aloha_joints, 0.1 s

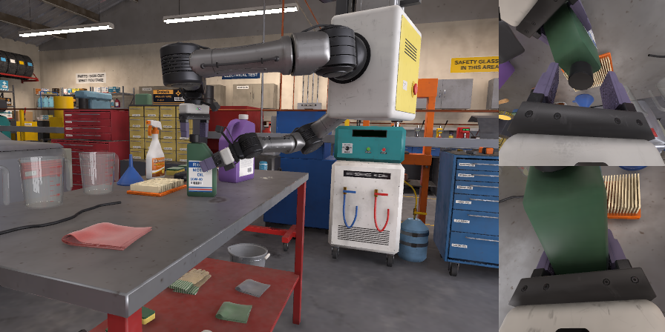R joints 51 7 -86 92 -8 -55 71, 529 156 992, 77 49 -42, 54 -84 0, 58. L joints 83 37 -86 93 84 -89 -137, 563 179 1101, 0 0 -100, 23 97 0, 65. Torso joints 459. Base. Camera -302 1054 1135, 58 -81 -12, -81 -58 2
[1.447, 0.642, -1.508, 1.627, 1.471, -1.561, -2.387, 0.69, 0.895, 0.121, -1.499, 1.603, -0.137, -0.963, 1.245, 0.62, 0.459, 0.000, 0.000, 0.000]

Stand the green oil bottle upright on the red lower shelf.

[1.472, 0.649, -1.492, 1.638, 1.494, -1.592, -2.384, 0.69, 0.895, 0.120, -1.499, 1.602, -0.135, -0.963, 1.244, 0.51, 0.459, 0.000, 0.000, 0.000]
